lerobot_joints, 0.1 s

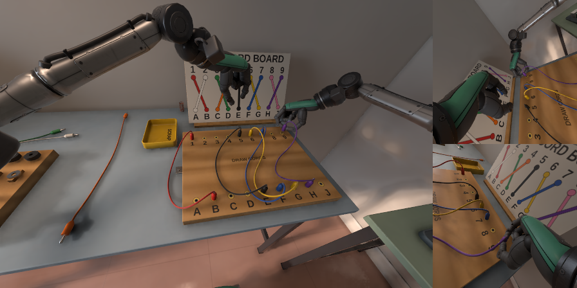R joints 106 70 -90 74 124 -66 -36, 595 -372 839, -15 22 -96, 79 61 2, 2, tips 20 34 106, 18 56 108, 6 45 62, -11 43 56, -22 42 51. L joints 105 14 -70 81 90 -55 -6, 578 -159 984, 11 -28 -95, -32 90 -30, 12, tips 16 -28 124, 15 -65 125, 6 -43 74, -10 -40 66, -21 -39 60. Torso joints 128. Base. Camera 215 -18 1164, 71 -18 -69, -19 -98 6
{"right_j1.pos": 105.6, "right_j2.pos": 69.7, "right_j3.pos": -90.0, "right_j4.pos": 74.0, "right_j5.pos": 124.3, "right_j6.pos": -65.6, "right_j7.pos": -36.1, "right_grip.pos": 2, "right_thumb_x.pos": 20.4, "right_thumb_y.pos": 33.6, "right_thumb_z.pos": 106.5, "right_index_x.pos": 18.5, "right_index_y.pos": 56.2, "right_index_z.pos": 108.3, "right_middle_x.pos": 6.4, "right_middle_y.pos": 45.3, "right_middle_z.pos": 62.3, "right_ring_x.pos": -10.6, "right_ring_y.pos": 42.9, "right_ring_z.pos": 56.1, "right_little_x.pos": -22.0, "right_little_y.pos": 41.8, "right_little_z.pos": 50.9, "left_j1.pos": 105.4, "left_j2.pos": 14.1, "left_j3.pos": -70.1, "left_j4.pos": 80.5, "left_j5.pos": 89.8, "left_j6.pos": -54.9, "left_j7.pos": -5.5, "left_grip.pos": 12, "left_thumb_x.pos": 15.6, "left_thumb_y.pos": -27.9, "left_thumb_z.pos": 124.4, "left_index_x.pos": 15.5, "left_index_y.pos": -65.4, "left_index_z.pos": 125.1, "left_middle_x.pos": 5.9, "left_middle_y.pos": -43.4, "left_middle_z.pos": 73.9, "left_ring_x.pos": -10.1, "left_ring_y.pos": -40.1, "left_ring_z.pos": 66.2, "left_little_x.pos": -21.0, "left_little_y.pos": -38.9, "left_little_z.pos": 59.8, "t1.pos": 127.8, "forward.pos": 0.0, "left.pos": 0.0, "turn_left.pos": 0.0}

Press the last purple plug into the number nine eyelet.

{"right_j1.pos": 105.2, "right_j2.pos": 69.8, "right_j3.pos": -90.0, "right_j4.pos": 74.1, "right_j5.pos": 124.4, "right_j6.pos": -65.3, "right_j7.pos": -36.4, "right_grip.pos": 0, "right_thumb_x.pos": 20.5, "right_thumb_y.pos": 44.5, "right_thumb_z.pos": 101.5, "right_index_x.pos": 20.4, "right_index_y.pos": 45.7, "right_index_z.pos": 101.8, "right_middle_x.pos": 6.4, "right_middle_y.pos": 45.4, "right_middle_z.pos": 62.3, "right_ring_x.pos": -10.8, "right_ring_y.pos": 43.2, "right_ring_z.pos": 56.0, "right_little_x.pos": -21.6, "right_little_y.pos": 41.8, "right_little_z.pos": 50.8, "left_j1.pos": 105.5, "left_j2.pos": 14.0, "left_j3.pos": -70.1, "left_j4.pos": 80.5, "left_j5.pos": 89.8, "left_j6.pos": -54.9, "left_j7.pos": -5.5, "left_grip.pos": 12, "left_thumb_x.pos": 15.5, "left_thumb_y.pos": -28.0, "left_thumb_z.pos": 124.4, "left_index_x.pos": 15.3, "left_index_y.pos": -64.3, "left_index_z.pos": 125.1, "left_middle_x.pos": 5.8, "left_middle_y.pos": -43.6, "left_middle_z.pos": 74.1, "left_ring_x.pos": -10.1, "left_ring_y.pos": -40.1, "left_ring_z.pos": 66.0, "left_little_x.pos": -20.7, "left_little_y.pos": -39.0, "left_little_z.pos": 59.8, "t1.pos": 127.8, "forward.pos": -0.1, "left.pos": 0.0, "turn_left.pos": 0.0}
